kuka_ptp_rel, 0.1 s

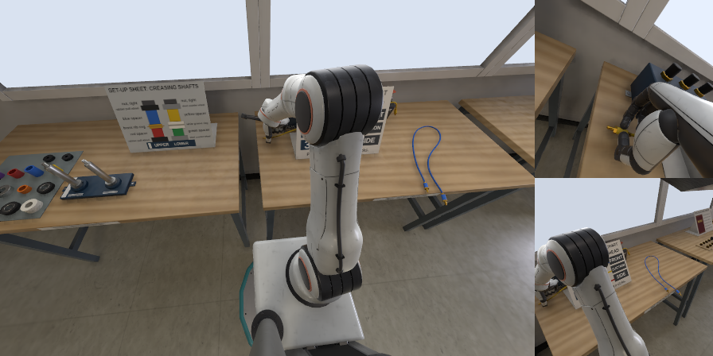R joints -9 24 108 -53 22 66, 706 71 859, 3 6 -100, 94 -34 0, 0, tips 22 52 155, 28 78 159, 10 65 89, -14 61 79, -31 59 72. Torso joints 463. Base. Camera 13 150 1518, 56 -5 -83, -10 -100 0

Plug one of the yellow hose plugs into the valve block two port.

PTP_REL {A1 0.00, A2 0.36, A3 0.10, A4 -0.93, A5 -0.36, A6 1.17}
